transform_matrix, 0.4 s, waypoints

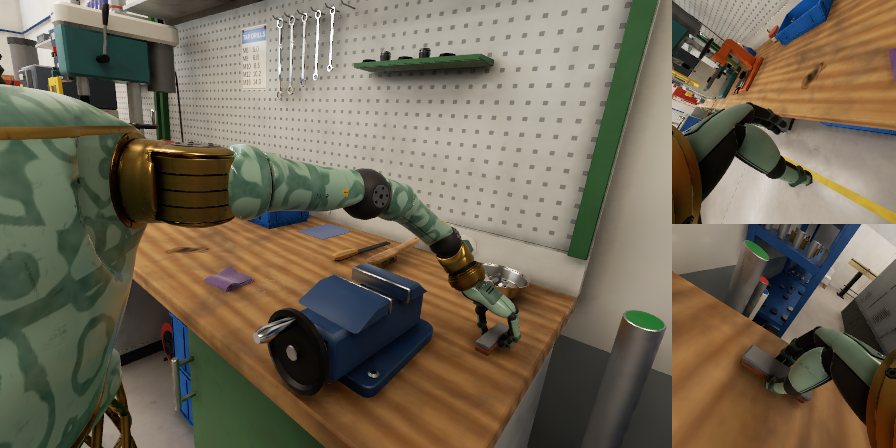R 264 -653 897, 18 -21 -96, -75 -66 0, 22, tips 13 20 105, 18 55 106, 4 55 106. L 399 129 1021, 0 0 -100, -98 -18 0, 69, tips 12 1 105, 18 -80 105, 3 -80 106. Camera -299 -312 1254, 96 -6 -27, -4 -100 6
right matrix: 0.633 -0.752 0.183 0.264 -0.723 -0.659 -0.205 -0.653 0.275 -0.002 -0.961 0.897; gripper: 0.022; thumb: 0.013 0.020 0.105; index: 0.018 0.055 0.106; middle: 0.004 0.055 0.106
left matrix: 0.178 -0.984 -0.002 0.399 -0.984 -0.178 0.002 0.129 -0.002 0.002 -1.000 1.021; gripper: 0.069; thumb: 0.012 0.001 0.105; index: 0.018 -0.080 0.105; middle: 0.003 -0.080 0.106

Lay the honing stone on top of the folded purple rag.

right matrix: 0.633 -0.752 0.182 0.264 -0.723 -0.659 -0.206 -0.653 0.275 -0.002 -0.961 0.897; gripper: 0.006; thumb: 0.014 0.034 0.101; index: 0.018 0.047 0.103; middle: 0.003 0.050 0.104
left matrix: 0.178 -0.984 -0.002 0.399 -0.984 -0.178 0.002 0.129 -0.002 0.001 -1.000 1.021; index: 0.018 -0.081 0.105
